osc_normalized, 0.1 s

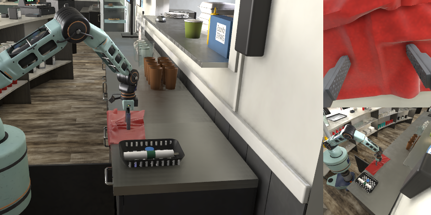R 612 -192 13, 1 0 -100, 72 70 0, 79. Camera -525 -1164 642, 77 53 -34, 58 -81 4

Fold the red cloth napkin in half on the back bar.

[-0.050, 0.049, 0.000, 0.000, 0.000, 0.000, -1.00]
